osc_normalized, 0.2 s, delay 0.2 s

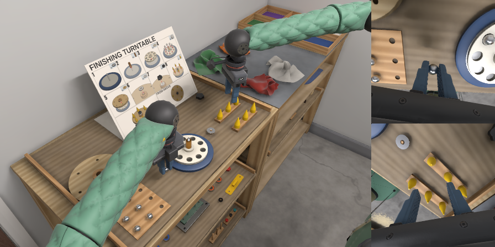R 740 -90 134, 0 0 -100, 93 -36 0, 48. L 645 273 71, 0 0 -100, 5 -100 0, 17. Camera 162 564 761, 59 -45 -67, -61 -80 0

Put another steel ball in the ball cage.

[-0.002, 0.001, 0.001, 0.000, 0.000, -0.001, 0.13, 0.074, -0.179, -0.026, 0.000, 0.000, -0.001, 1.00]
